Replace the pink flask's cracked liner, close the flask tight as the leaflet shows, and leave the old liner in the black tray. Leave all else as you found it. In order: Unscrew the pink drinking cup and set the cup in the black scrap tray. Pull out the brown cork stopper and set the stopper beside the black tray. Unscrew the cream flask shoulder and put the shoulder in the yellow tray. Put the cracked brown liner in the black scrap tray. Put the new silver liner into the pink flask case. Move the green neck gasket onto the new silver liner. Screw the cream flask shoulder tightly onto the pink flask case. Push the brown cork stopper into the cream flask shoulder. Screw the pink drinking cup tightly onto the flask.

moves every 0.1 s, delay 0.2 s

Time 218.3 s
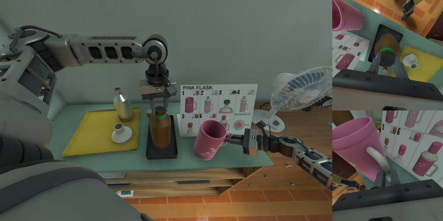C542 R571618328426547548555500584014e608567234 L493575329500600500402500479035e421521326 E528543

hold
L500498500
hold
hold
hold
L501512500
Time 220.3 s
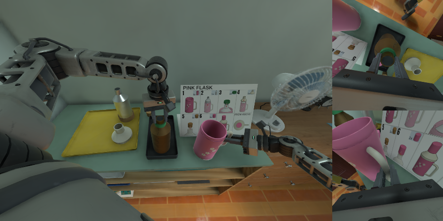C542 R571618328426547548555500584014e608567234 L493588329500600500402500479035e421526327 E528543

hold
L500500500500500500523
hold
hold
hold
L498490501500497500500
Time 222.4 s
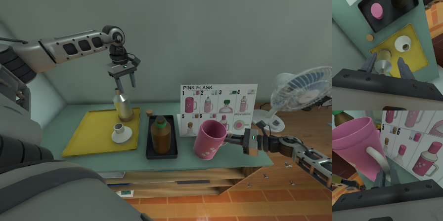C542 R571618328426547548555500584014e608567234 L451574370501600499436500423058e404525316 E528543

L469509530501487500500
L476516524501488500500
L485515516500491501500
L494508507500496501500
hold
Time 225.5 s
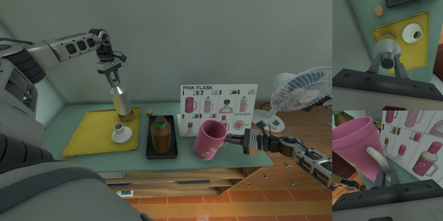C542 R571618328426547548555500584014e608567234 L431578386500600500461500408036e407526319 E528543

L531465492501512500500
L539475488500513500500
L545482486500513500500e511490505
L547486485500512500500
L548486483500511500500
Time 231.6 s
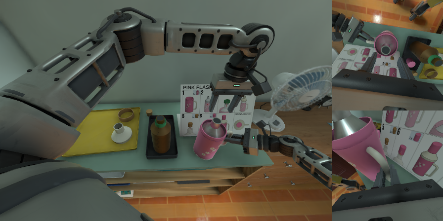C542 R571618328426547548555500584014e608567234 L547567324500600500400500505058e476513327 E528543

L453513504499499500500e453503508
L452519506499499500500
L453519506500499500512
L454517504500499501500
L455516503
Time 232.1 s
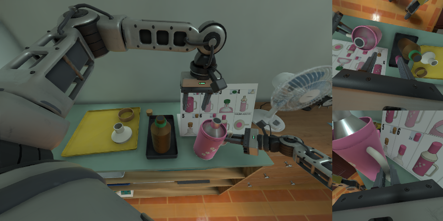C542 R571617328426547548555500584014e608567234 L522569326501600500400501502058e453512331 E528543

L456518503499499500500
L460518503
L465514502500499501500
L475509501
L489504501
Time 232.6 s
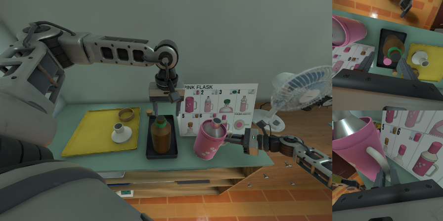C542 R571617328426547548555500584014e608567234 L499578328501600500400501501070e428519328 E528543

hold
hold
L500509501
L500517502
L500520503e501504501
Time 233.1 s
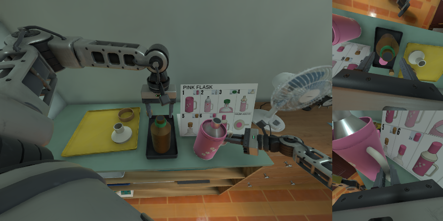C542 R571617328426547548555500584014e608567234 L494580328500600500400500500070e422520326 E528543

L500518502
L501514502
L501511500
L501506500
hold
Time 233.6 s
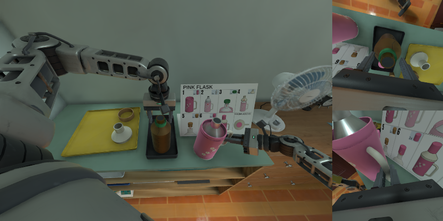C542 R571617328426547548555500584014e608567234 L494589329500600500400500500070e423523327 E528543

L500500500
L500500500500500500460
L500500500500500500460
L500500500500500500460
L500500500500500500490
L500499500500500500490
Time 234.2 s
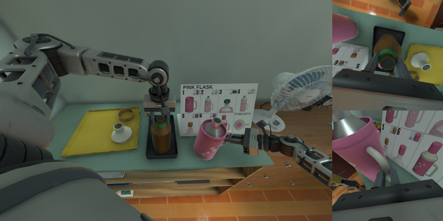C542 R571617328426547548555500584014e608567234 L494590329500600500400500500048e423524327 E528543

L500491500500500500490
L501482500
L501475500
L500472499
L500482499
hold
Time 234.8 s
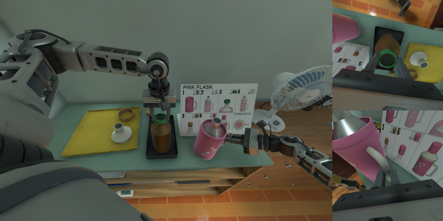C542 R571617328426547548555500584014e608567234 L494585329500600500400500500048e422521327 E528543

L501500501
hold
L503498500
L516490498503500500500
L532483497506501500500
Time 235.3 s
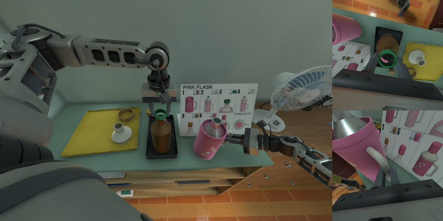C542 R571617328426547548555500584014e608567234 L494579329500600500400500500048e422520326 E528543

L545486496507501500500e545483510
L553493496507501500500
L554497495507501499500
L553499494507501499500
L553499495507501499500
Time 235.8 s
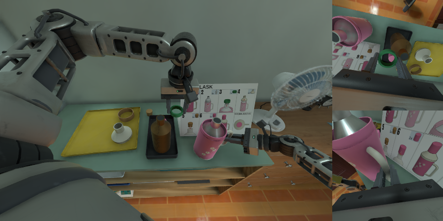C542 R571617328426547548555500584014e609566234 L513572327499600510400499501048e442513330 E528543

L554500496507501499500
L553504496507501499500
L547508495507501500500
L529515497505501500500
L511519500503501499500
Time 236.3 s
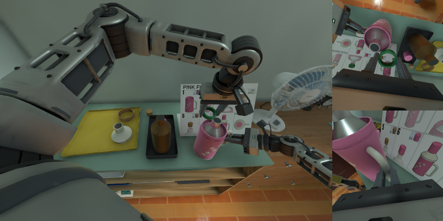C542 R571617328426547548555500584014e608566234 L542573324500597523400500503048e472511328 E528543

L501514502
hold
L499503500
L499505500
L500504504
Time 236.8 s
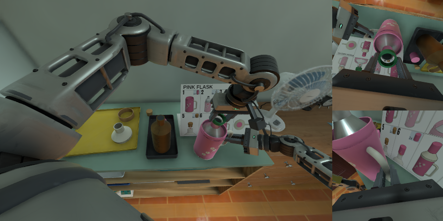C542 R571617328426547548555500584014e608566234 L550579323501596528400500504048e480514326 E528543

L501502506
L501501506499500500500
L501502504498500500500
L501504502492500500500
L500506501486500501500
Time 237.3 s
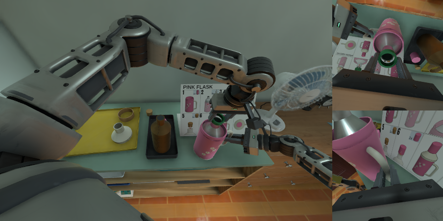C542 R571617328426547548555500584014e608566234 L550580325501596527400500504048e480515326 E528543

L500507500483500501500
L500508498484500501500
L500505498490500500500
hold
hold
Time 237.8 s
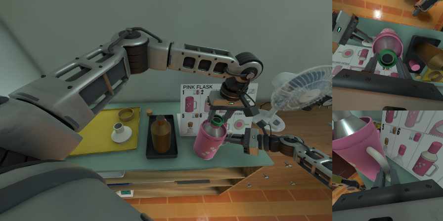C542 R571617328426547548555500584014e609566234 L550583325500600506400500504048e478522328 E528543

hold
L500505501
L500509500
L500511500
L500510499e501501500
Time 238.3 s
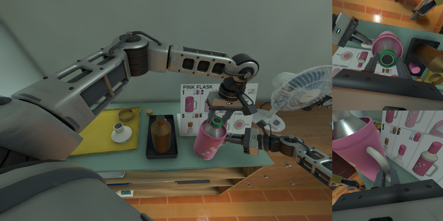C542 R571617328426547548555500584014e608566234 L550585324500600500400500504048e478523328 E528543

hold
L500502500500500500522
hold
hold
hold
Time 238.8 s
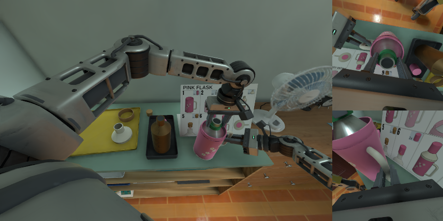C542 R571618328426547548555500584014e608567234 L550589324500600500400500504065e478524328 E528543

L500497500500499500500
L500480499500495500500
L499461499500490500500
L497450500500487500500
L493450501499485500500
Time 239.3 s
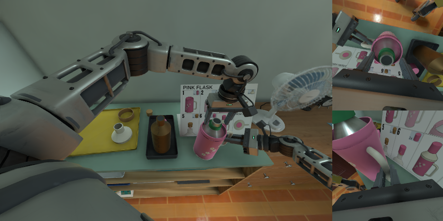C542 R571618328426547548555500584014e608567234 L550583324500600500400500499070e478523328 E528543

L480461505499482501500
L467476509500480501500
L457495510500482500500
L452510510500485500500
L450517510499486500500
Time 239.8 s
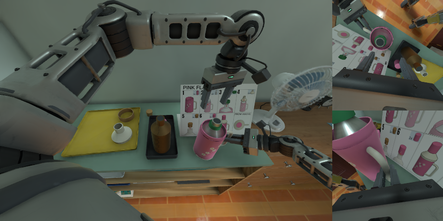C542 R571618328426547548555500584014e608567234 L539563326500600501406500467070e469511328 E528543

L449518510499487501500
L450520510500487501500
L451522511500487500500
L450519510500486500500e451509490
L448516508500486501500e452508486
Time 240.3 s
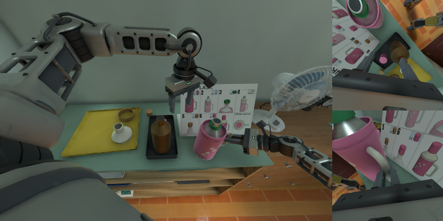C542 R571618328426547548555500584014e608567234 L511572332500600500418501443070e441515331 E528543

L451514510500487501500e455510484
L453515513499487501500
L454517514499486501500
L453518513500486500500
L452518509500486500500
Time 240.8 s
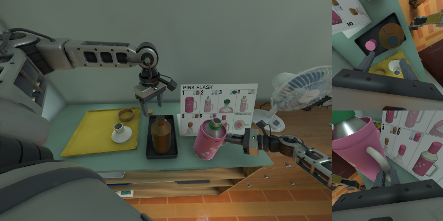C542 R571618328426547548555500584014e608567234 L484581338500600500436500424070e415521323 E528543

L451518507500487501500
L450517508500487501500
L450517510500486500500
L451517510500486500500
L453520509500486501500
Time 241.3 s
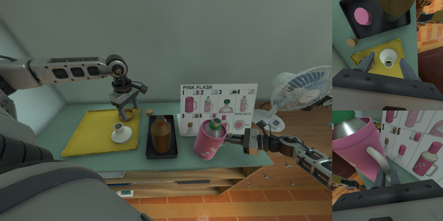C542 R571618328426547548555500584014e608567234 L456591343500600500458500409070e396529309 E528543

L461529507500485501500
L469537505500484500500
L481539503501486500500
L492535501501489501500
L498520500
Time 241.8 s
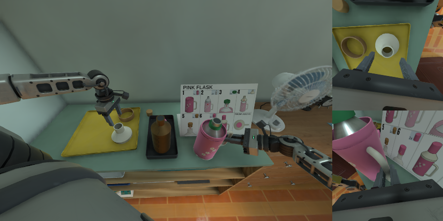C542 R571618328426547548555500584014e608567234 L436605347501600499483499402070e387532297 E528543

L500506500500499500500
hold
hold
L502513500
L502525500
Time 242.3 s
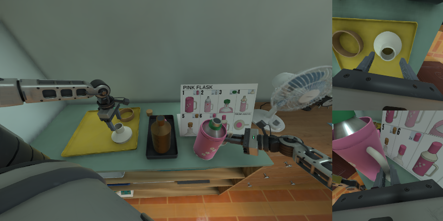C542 R571618328426547548555500584014e608567234 L434614347500600500492500400070e388533298 E528543

L501526499
L501520499
L501511499
hold
L500500500
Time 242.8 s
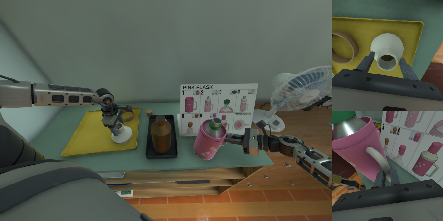C542 R571618328426547548555500584014e608567234 L434625347500600500492500400070e391534302 E528543

L500500500500499500460
L500500500500500500460
L500500500500500500460
L500500500500500500490
L500499501500500500490
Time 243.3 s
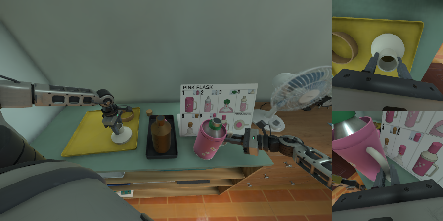C542 R571618328426547548555500584014e608567234 L434625347500600500492500400048e391534302 E528543

L501493501500500500490
L501486501
L501480501
L500478500
L500486500
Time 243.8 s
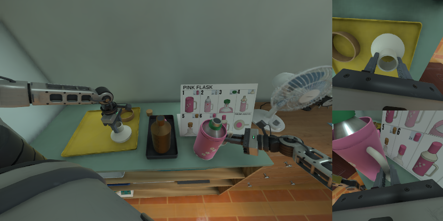C542 R571618328426547548555500584014e608567234 L434621347500600500492500400048e390534301 E528543

hold
hold
hold
hold
L500479500500501500500
L501458500500503499500
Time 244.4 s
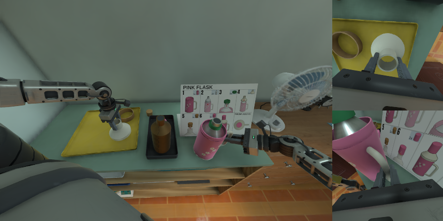C542 R571618328426547548555500584014e608567234 L434616347500600500493500400048e389533299 E528543

L509451501499503499500
L519455504499504499500
L533463508500504499500
L543471511500504499500
L548478512499504499500
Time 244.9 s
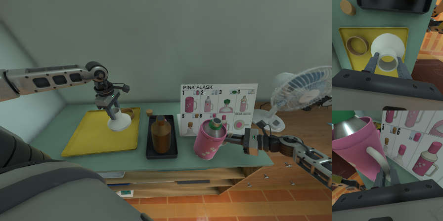C542 R571618328426547548555500584014e608567234 L438597348501600500488500401048e387532297 E528543

L550483511499503499500
L550485510500503499500e533490533
L551485510501503499500
L551484512500503499500
L551484512500504499500
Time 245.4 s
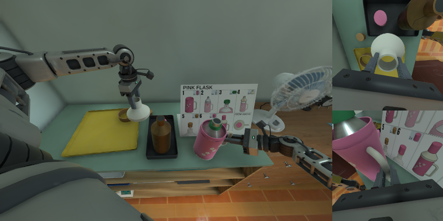C542 R571618328426547548555500584014e608567234 L464585353503600499481500402048e402529315 E528543

L551484508500504499500
L552485502500503499500
L552485494500503499500e541489514
L551485486500504499500e538488510
L547485478500504499500
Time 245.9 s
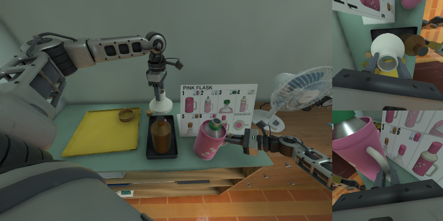C542 R571618328426547548555500584014e608567234 L496576357504600498474499403048e425524328 E528543

L543486472500503499500
L542486470500503499500
L543485471500503498500
L542485471499503499500
L542485471499504499500
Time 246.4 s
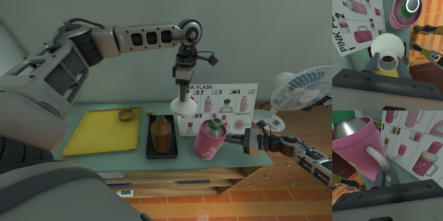C542 R571617328426547548555500584014e608567234 L521567343505600498468500405048e445518332 E528543

L543490472500504499500
L541498475500504499500
L532517481500504498500
L520534486499504498500
L509535493499503499500
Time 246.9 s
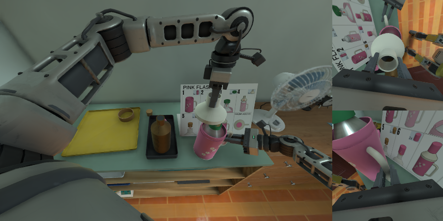C542 R571617328426547548555500584014e608567234 L543563328507600497461500408048e466514330 E528543

L503527498
L501514500
L500505500
L500504500
L501506500
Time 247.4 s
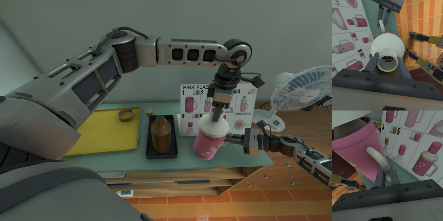C542 R571617328426547548555500584014e608567234 L548576325508600496458500409048e471522330 E528543

L503504500
L504501500
L505501499
L504501499501500501500
L503502499502500503500
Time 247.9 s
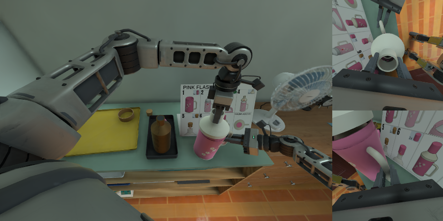C542 R571617328426547548555500584014e608567234 L549578325508600496458500409048e472522330 E528543

L503503499502500505500
L502504500502500505500
L501503500502500504500
L500502500
hold
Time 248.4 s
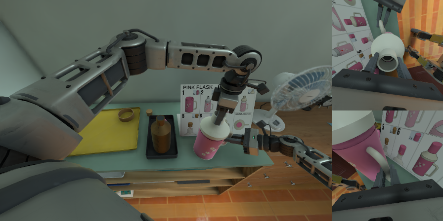C542 R571617328426547548555500584014e608567234 L550580324501600499458500409048e477522328 E528543

hold
L499500501
L499500501500504500500
L499500501500523500500
L499501501500543500500
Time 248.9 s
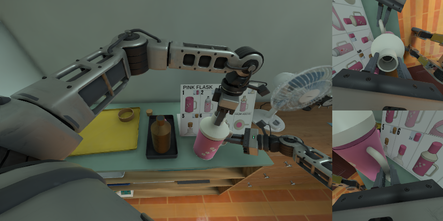C542 R571617328426547548555500584014e608567234 L550580324500600500458500409048e478522328 E528543

L500501500500551500500
L500501500500553501500
L499501500500554501500
L499501500500554500500
L499501500500553500500
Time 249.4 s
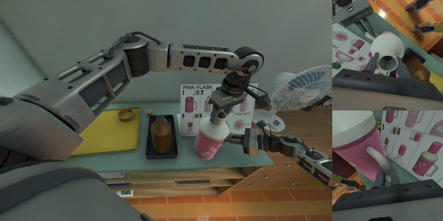C542 R571617328426547548555500584014e608567234 L550580324500600500404500471048e478523328 E528543

L499501500500553501500
L500501500500553500500
L500501500500553500500
L500501500500553500500
L499501500500553500500
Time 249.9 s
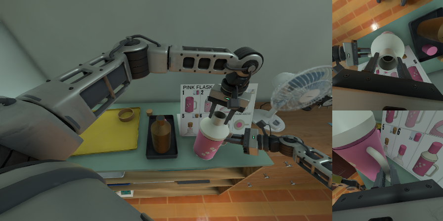C542 R571617328426547548555500584014e608567234 L550581324500600500425500566048e478525328 E528543

L499501499500553500500e500498500
L499501499501553500500
L499501500500554500500
L500501500500554500500
L499501500500553500500
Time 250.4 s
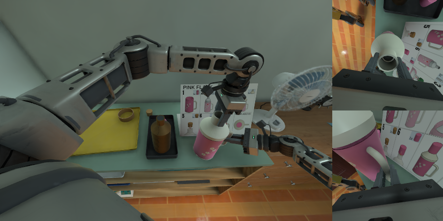C542 R571617328426547548554500584014e608567234 L550581324500600500517500599048e478525328 E528543

L499501501500553500500
L499501500500553500500
L499501500500553500500
L500501500500553500500
L500501500500553500500
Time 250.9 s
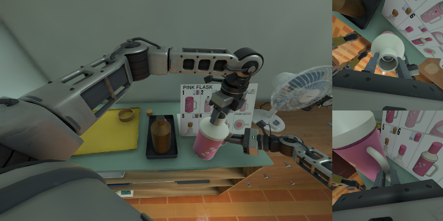C542 R571617328426547548554500584014e608567234 L550581324500600500588500547048e478527328 E528543

L500501500500553500500
L500501500500553500500
L500501500500553500500
L501501500500553500500
L501501500500554500500
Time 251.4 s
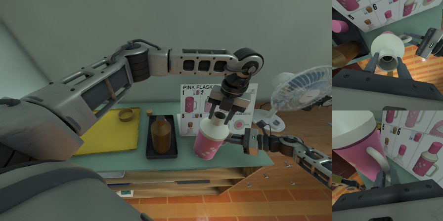C542 R571617328426547548554500584014e608567234 L550581324500600500581500441048e478528328 E528543

L500501500500550500500
L500501500500531500500
hold
hold
hold
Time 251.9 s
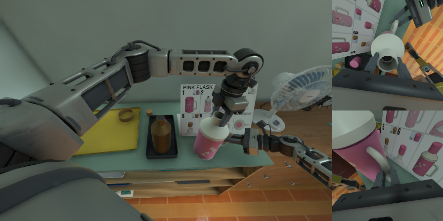C542 R571617328426547548554500584014e608567234 L550581324500600500516500401048e478528328 E528543

L500501500500500500514
hold
hold
hold
L500500500500488500500
L500500500500466500500
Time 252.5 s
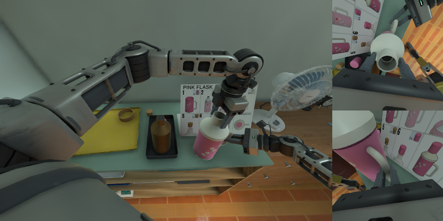C542 R571617328426547548554500584014e608567234 L550581324500600500516500401062e478528328 E528543

L500500500500451500500
L501500501500447500500
L501500501500447500500
L500500500500447500500e499496500
L500500500500447500500
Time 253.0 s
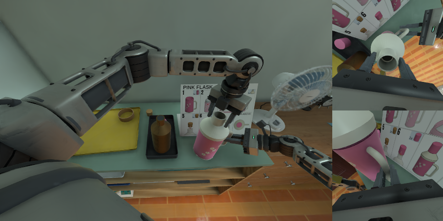C542 R571617328426547548554500584014e608567234 L550581324500600500572500431062e478528328 E528543

L501500501500447499500
L501500501500447499500
L500500501500446500500
L500500501500446500500
L500500500500447500500
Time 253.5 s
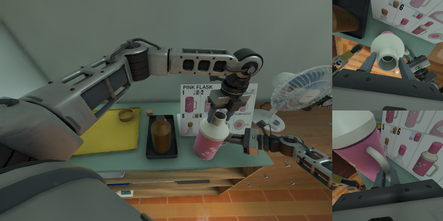C542 R571617328426547548554500584014e608567234 L550581324500600500599500515062e478527328 E528543

L500500500500447500500
L500500500500447500500
L500500500500447500500
L500500500500447500500
L501500500500446500500
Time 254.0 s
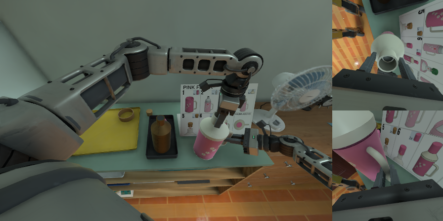C542 R571617328426547548554500584014e608567234 L550581324500600500530500596062e478526328 E528543

L501501500500446500500
L501501500500447500500
L500501500500447500500e500495500
L500500500500447500500
L500500500500447500500
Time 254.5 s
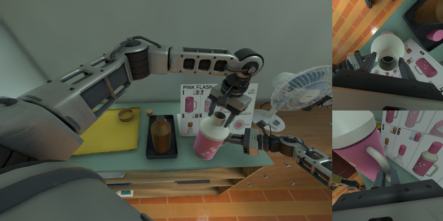C542 R571617328426547548554500584014e608567234 L550581324500600500434500575062e479526328 E528543

L500500500500447500500
L500500500500447500500
L500500500500446500500
L500500500500446500500
L500500500500447500500
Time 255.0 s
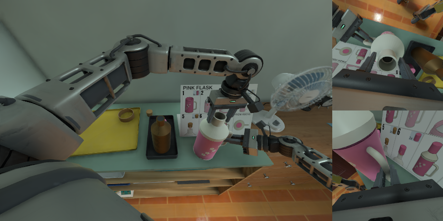C542 R571618328426547548554500584014e608567234 L550582324500600500401500484062e478525328 E528543

L500501501500447500500
L501501501500459500500
L501500500500480500500
hold
hold
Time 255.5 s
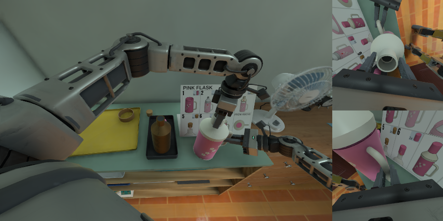C542 R571618328426547548554500584014e608567234 L550582324500600500456500410062e479524328 E528543

L500500501500501500460
L500500501500501500460
L500501501500500500460
L500501500
hold
